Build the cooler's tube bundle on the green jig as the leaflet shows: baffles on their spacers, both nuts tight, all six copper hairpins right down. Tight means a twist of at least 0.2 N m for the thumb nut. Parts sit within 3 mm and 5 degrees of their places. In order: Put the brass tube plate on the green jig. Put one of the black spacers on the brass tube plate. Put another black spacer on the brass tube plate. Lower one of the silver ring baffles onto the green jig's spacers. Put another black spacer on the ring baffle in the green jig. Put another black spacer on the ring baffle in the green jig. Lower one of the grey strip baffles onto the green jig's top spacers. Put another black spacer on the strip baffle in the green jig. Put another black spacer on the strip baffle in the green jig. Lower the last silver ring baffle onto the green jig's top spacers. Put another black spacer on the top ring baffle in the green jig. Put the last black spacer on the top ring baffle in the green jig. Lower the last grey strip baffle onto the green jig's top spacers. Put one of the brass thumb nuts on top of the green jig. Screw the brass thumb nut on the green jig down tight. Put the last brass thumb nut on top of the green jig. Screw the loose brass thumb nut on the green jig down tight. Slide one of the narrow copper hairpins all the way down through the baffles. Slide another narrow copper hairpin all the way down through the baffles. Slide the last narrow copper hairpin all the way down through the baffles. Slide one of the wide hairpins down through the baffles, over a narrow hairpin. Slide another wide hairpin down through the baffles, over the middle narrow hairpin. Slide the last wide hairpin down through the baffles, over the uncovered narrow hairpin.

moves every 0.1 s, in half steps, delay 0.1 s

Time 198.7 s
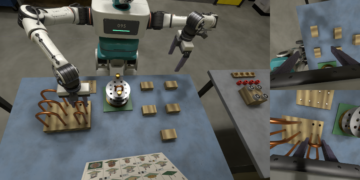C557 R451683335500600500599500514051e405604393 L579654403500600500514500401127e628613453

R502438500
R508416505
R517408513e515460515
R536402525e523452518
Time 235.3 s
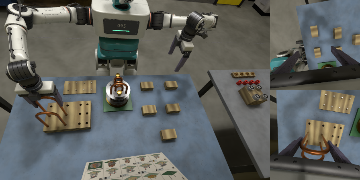C557 R417674331500600500599500514101e390607400 L579654403500600500514500401127e628613453

R519418509
R537404517
R558406526e528452506
R574414535e529452508
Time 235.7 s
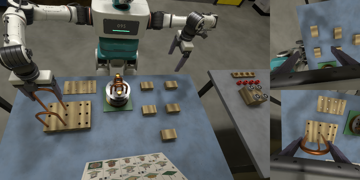C557 R422656333500600500599500514101e394599401 L579654403500600500514500401127e627613453

R583426542e532458506
R589434545e536462505
R595440545e540464503
R597446545e546464501
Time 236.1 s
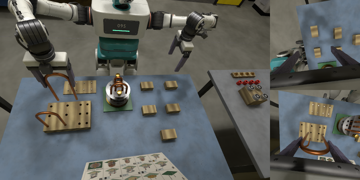C557 R441640342500600500599500514101e402590403 L579654403500600500514500401127e627613453

R599452547e548466502
R601458549e552468502
R603464550e556470502
R605468550e562474503
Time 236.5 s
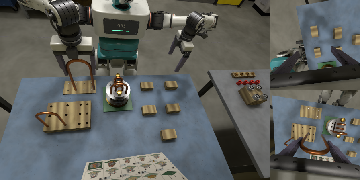C557 R463630353499600500599501514101e413583403 L579654403500600500514500401127e627613453

R607474550e564476503
R606482552e568480505
R605496550e566484505
R597512547e560492502
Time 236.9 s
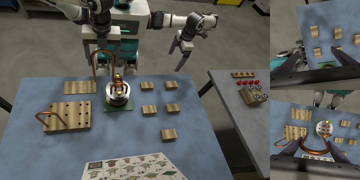C557 R486625364499600500599501514101e428578404 L579654403500600500514500401127e627613453

R570528533e538500497
R539538519e515506493
R516526507e502504494
hold
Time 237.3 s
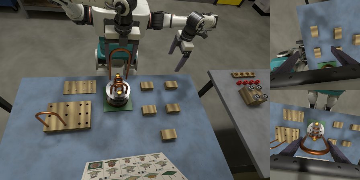C557 R500632370500600500599500514101e434578403 L579654403500600500514500401127e628613453

hold
hold
R500528500
R500560500
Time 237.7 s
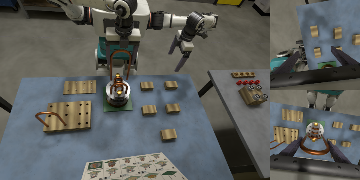C557 R500634370500600500599500514101e433579402 L579654403500600500514500401127e628613453

R500582498e485520483
R500586498e487520483
R500572500e491520485
R498554500e495516488
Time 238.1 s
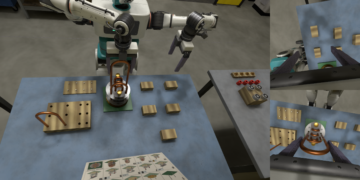C557 R500652370500600500599500514101e431583399 L579654403500600500514500401127e628613453

R500540502e497512490
R500536500e499510492
R500550500e499514488
R500570500e497522484
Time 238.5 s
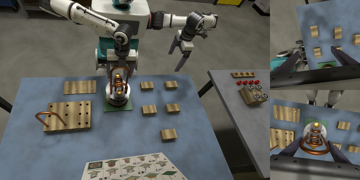C557 R500662370500600500599500514101e430586396 L579654403500600500514500401127e628613453

R500578500e501526482
R500578500e503528482
R500562500e505522484
R500546502e505516488
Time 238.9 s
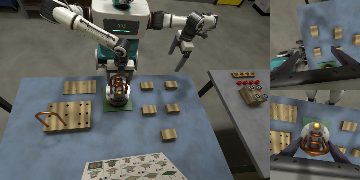C557 R500678370500600500599500514101e431592392 L579654403500600500514500401127e628613453

R500534500e505512492
R500528500500500500511
R500516500
hold
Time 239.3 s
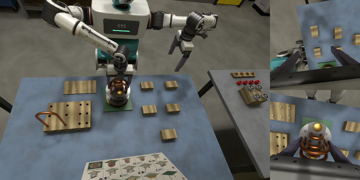C557 R500684370500600500599500514102e431594391 L579654403500600500514500401127e628613453

hold
hold
hold
hold
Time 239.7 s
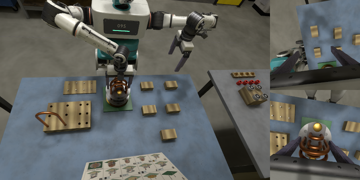C557 R500684370500600500599500514112e431594391 L579654403500600500514500401127e628613453

hold
hold
hold
hold
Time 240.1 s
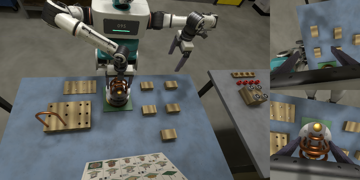C557 R500684370500600500599500514112e431594391 L579654403500600500514500401127e628613453

hold
hold
hold
R500472500
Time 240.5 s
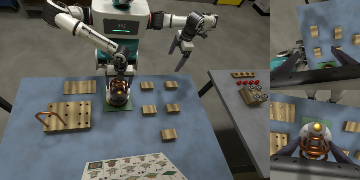C557 R500684370500600500599500514112e431594391 L579654403500600500514500401127e628613453

R500442500
R498420500e493470520
R492414495e490468521
R469412480e476474520
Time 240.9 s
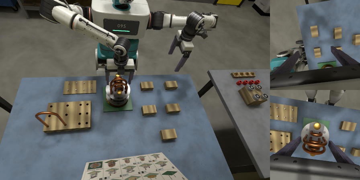C557 R499668369500600500599500514112e429589395 L579654403500600500514500401127e628613453

R443420462e459484517
R420440446e447496512
R405462435e443506506
R399482430e446516504
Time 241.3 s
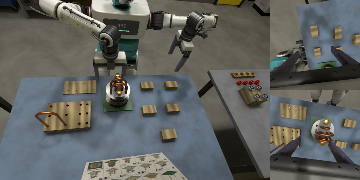C557 R483655358500600500599500514112e418587397 L579654403500600500514500401127e628613453

R397492430e452520502
R397500430e456522501
R397504430e462522497
R395508428e470524496
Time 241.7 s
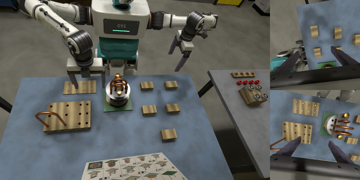C557 R460654343501600501599499514112e408592397 L579653403500600500514500401127e628613453

R397512428e478526494
R397514430e485528491
R397516430e493532485
R401518431e505534482
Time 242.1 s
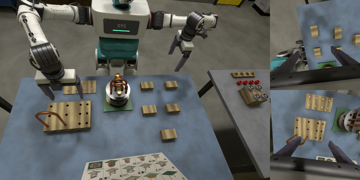C557 R437657328501600501599499514112e405599395 L579654403500600500514500401127e628613453

R405520433e520532477
R424518446498500502500
R445512462
R474506478
